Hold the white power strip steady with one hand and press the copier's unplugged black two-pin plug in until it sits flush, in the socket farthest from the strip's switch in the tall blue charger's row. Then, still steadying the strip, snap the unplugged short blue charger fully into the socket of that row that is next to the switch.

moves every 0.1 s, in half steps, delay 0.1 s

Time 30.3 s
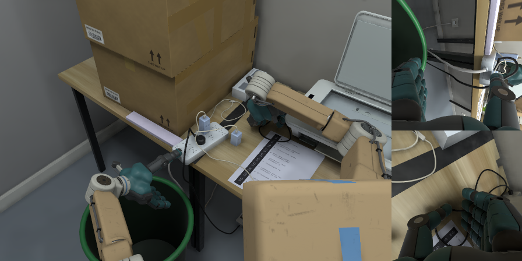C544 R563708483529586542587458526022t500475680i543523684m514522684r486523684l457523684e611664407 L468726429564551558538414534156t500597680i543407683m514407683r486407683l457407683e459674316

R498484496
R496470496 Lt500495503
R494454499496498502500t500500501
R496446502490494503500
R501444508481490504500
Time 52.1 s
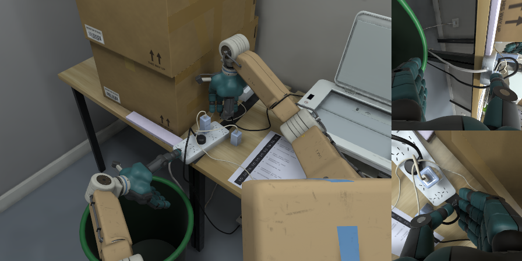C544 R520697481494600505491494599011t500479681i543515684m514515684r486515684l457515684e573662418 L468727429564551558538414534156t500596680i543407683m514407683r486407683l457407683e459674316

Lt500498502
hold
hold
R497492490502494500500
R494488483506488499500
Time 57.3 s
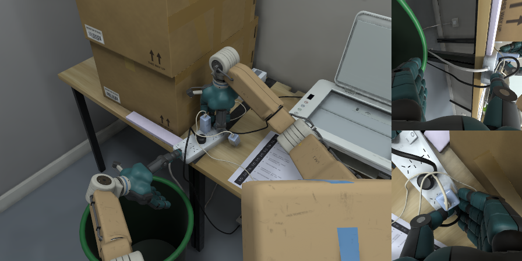C544 R514703474496600507487493599008t500481679i543514683m514514683r486514683l457514683e572669415 L468727429564551558538414534156t500597680i543407683m514407683r486407683l457407683e459672317

R501490494
hold
Lt500497502
hold
R500494496
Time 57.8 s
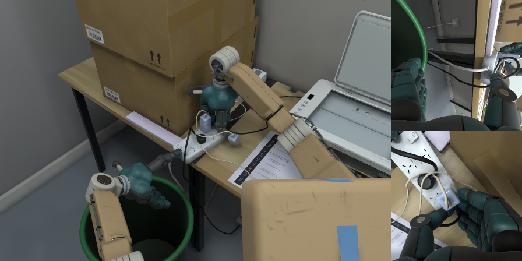C544 R514702473496600507487492599008t500481679i543514683m514514683r486514683l457514683e572669415 L468727430564551558538414534156t500596680i543407683m514407683r486407683l457407683e459672316

Lt500498501
hold
R500498496t500517493i500494497m500494497r500494497l500494497
R500500496t500505498i500502499m500502499r500502499l500502499
R500500496t500494501i500509500m500508500r500509500l500509500
Rt500491501i500509500m500509500r500509500l500509500
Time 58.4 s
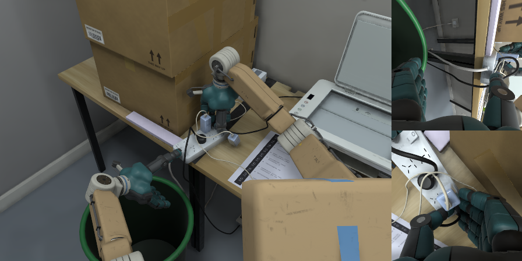C544 R514703473496600507487493599011t500481679i543518683m514518683r486518683l457518683e572669415 L468727430564551558538414534156t500596680i543407683m514407683r486407683l457407683e459672316

Rt500490502m500509501r500509501 L505496488t500499501
Rt500491501m500504500r500504500
R503490494500500502500t500496500
R503482492t500497500
R503468490503500506500t500499500
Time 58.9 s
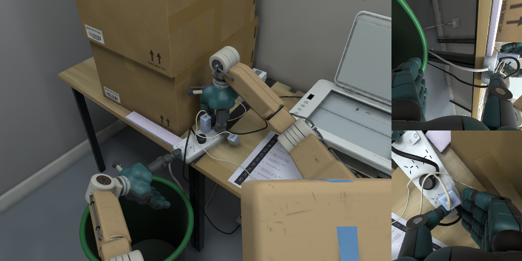C544 R514702473495600507487493599027t500472680i543525683m514525683r486525683l457525683e572669415 L468727429564551558538414534156t500597680i543407683m514407683r486407683l457407683e458672317

R501454490503500508500t500501500 Lt500497501
R503440490503500510500
R505432490503500512500 L505494486
R514426483503506514500
R521426470503514514500
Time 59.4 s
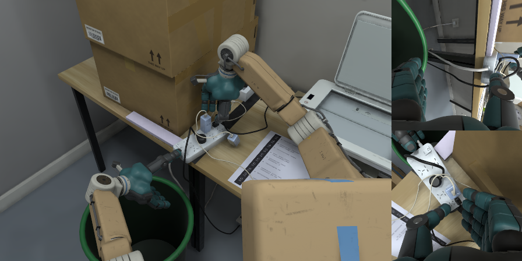C544 R515686470485598510490488599027t500472680i543525683m514525683r486525683l457525683e582661417 L468727429564551558538414534156t500596681i543407683m514407683r486407683l457407683e459672316

R524446460499532512500
R525468456493550509500
R523486456489564509500
R525492452489576511500 Lt500499500
R525496452489584513500
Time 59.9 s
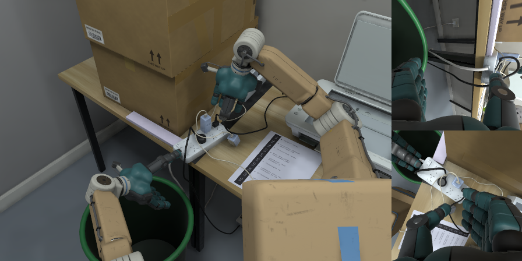C544 R521678460482597515539493592027t500472680i543525683m514525683r486525683l457525683e598652416 L468727429564551558538414534156t500596681i543407683m514407683r486407683l457407683e458672316

R525498454488586515500 Lt500499500
R523502458486588517500
R520504462486588517500 Lt500500501
R517506468488590517500
R515508471488588519500
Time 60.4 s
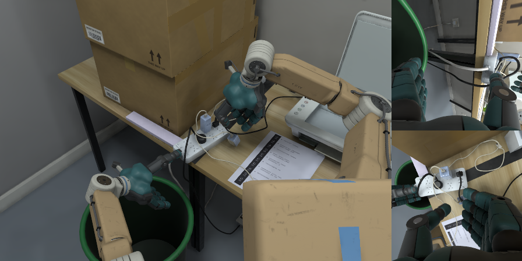C544 R526680450483596521594510532027t500472680i543525683m514525683r486525683l457525683e613641411 L468727429564551558538414534156t500596681i543407683m514407683r486407683l457407683e458672316

R515508475486586519500
R514508479484586518500
R512508483484582518500
R509508487486578519500 Lt500500499
R507506491488568515500
